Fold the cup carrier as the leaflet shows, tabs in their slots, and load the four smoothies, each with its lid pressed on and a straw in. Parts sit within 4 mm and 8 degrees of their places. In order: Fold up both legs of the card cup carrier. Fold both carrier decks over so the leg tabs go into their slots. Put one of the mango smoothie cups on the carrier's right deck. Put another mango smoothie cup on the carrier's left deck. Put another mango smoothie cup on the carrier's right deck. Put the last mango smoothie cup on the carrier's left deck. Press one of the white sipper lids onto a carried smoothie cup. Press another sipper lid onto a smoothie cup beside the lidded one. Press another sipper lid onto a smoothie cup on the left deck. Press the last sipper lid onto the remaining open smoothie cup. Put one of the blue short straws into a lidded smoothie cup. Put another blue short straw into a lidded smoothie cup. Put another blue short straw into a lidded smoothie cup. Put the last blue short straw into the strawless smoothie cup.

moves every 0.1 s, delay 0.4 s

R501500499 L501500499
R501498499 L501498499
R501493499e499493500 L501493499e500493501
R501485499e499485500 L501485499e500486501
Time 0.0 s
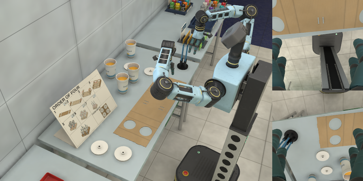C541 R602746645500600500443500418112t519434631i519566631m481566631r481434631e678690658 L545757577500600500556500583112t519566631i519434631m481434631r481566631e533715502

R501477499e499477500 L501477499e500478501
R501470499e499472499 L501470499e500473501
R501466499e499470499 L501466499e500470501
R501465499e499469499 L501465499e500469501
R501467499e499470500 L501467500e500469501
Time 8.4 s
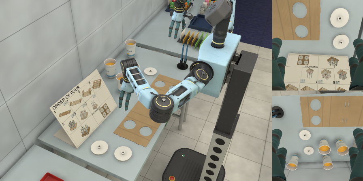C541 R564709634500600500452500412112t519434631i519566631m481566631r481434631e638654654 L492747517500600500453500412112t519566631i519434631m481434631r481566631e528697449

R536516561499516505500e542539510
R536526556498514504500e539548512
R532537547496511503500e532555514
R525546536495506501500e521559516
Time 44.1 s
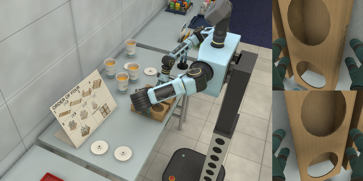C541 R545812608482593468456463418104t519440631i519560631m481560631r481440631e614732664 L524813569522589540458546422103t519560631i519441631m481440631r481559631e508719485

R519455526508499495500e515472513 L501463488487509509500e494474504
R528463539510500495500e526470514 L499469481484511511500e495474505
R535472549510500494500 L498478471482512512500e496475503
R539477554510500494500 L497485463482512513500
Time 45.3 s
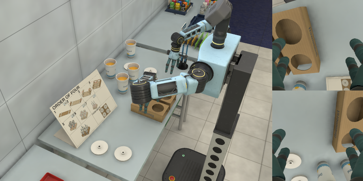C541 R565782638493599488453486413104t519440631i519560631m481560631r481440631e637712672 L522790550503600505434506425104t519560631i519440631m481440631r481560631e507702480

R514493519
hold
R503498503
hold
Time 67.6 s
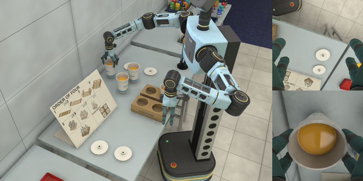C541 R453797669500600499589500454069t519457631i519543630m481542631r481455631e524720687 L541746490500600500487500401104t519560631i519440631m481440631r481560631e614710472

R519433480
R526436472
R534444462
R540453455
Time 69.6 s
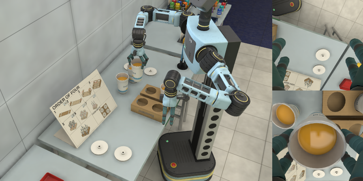C541 R505756606499600501589501454068t519458631i519542630m481541631r481456631e520704683 L541746490500600500487500401104t519560631i519440631m481440631r481560631e614710472

R548526447
R546525450
R540525457
R532525466
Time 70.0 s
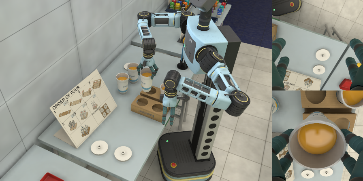C541 R520762589500600501589501454068t519458631i519542630m481541631r481456631e515707667 L542746490500600500487500401104t519560631i519440631m481440631r481560631e614710472

R522523478
R513521488
R507514495
hold
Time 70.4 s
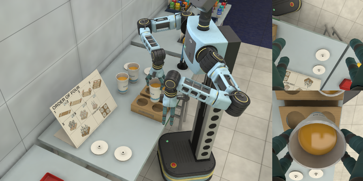C541 R533771573500600501589501454068t519458631i519542630m481541631r481456631e515711649 L542746490500600500487500401104t519560631i519440631m481440631r481560631e614710472

hold
R501499501500500500500
hold
hold
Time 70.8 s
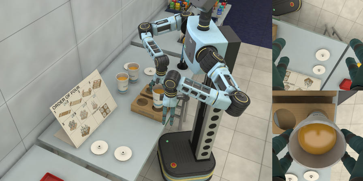C541 R537777569500600500589500454068t519458631i519541630m481541631r481456631e516715642 L542746490500600500487500401104t519560631i519440631m481440631r481560631e614709472

hold
hold
hold
R501498502
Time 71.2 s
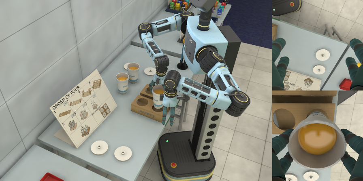C541 R537778569500600500589500454068t519458631i519541630m481541631r481456631e517716642 L542746490500600500487500401104t519560631i519440631m481440631r481560631e614710472

hold
hold
R501499502
hold
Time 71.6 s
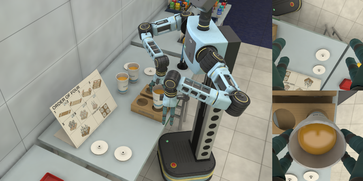C541 R537778569500600500589500454068t519458631i519542630m481541631r481456631e517716642 L542746490500600500487500401104t519560631i519440631m481440631r481560631e614710472

hold
R502502502498500501500
R503506503496500501500
R503513503496500501500
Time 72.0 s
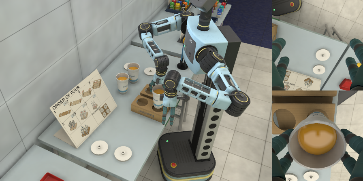C541 R537778569500600500589500454068t519458631i519542630m481541631r481456631e517716642 L542746490500600500487500401104t519560631i519440631m481440631r481560631e614710472

R502519503497500501500
R502525502
R501529501
R502531501
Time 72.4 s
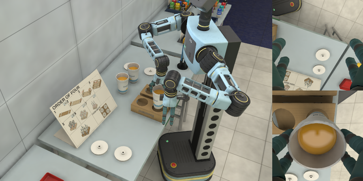C541 R537779569499600498589500454068t519458631i519542630m481541631r481456631e516716643 L542746490500600500487500401104t519560631i519440631m481440631r481560631e614710472

R501530500
R501526501
R500521500
R501514501
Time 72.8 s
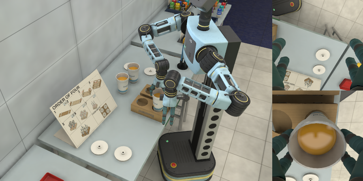C541 R537787569499600497589500454068t519458631i519542630m481541631r481456631e517719644 L542746490500600500487500401104t519560631i519440631m481440631r481560631e614710472

R501508501
hold
R501501501
hold
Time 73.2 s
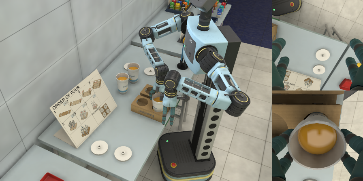C541 R537796569499600497589500454068t519458631i519542630m481541631r481456631e519724643 L542746490500600500487500401104t519560631i519440631m481440631r481560631e614710472

hold
hold
R501501502t500503500i500495500m500496500r500505500
Rt500499500i500500501m500499500r500499500
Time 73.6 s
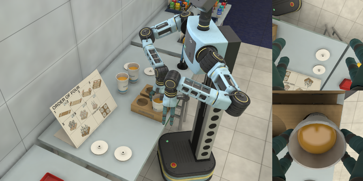C541 R537797569499600496589500454068t519458631i519542630m481541631r481456631e519725643 L542746490500600500487500401104t519560631i519440631m481440631r481560631e614709472

Rt500498500i500502501m500502500r500498500
Rt500496500i500504501m500504500r500496500
R501500501t500489500i500511501m500511500r500490500
Rt500484500i500518500m500519499r500483499
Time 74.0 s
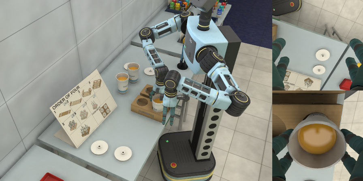C541 R537797569499600497589500454068t519457631i519542630m481542631r481456631e519725643 L542746490500600500487500401104t519560631i519440631m481440631r481560631e614709472

Rt500487500i500514500m500515499r500487499
Ri500508500m500509500r500494500
Rm500502500
hold
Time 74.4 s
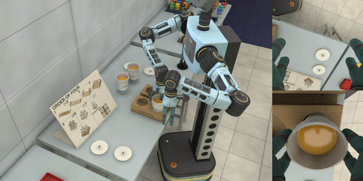C541 R537798569499600497589500454083t519450631i519549631m481548632r481449631e519725643 L542746490500600500487500401104t519560631i519440631m481440631r481560631e614709472

R500493501
R501481502
R499467505
R496454511
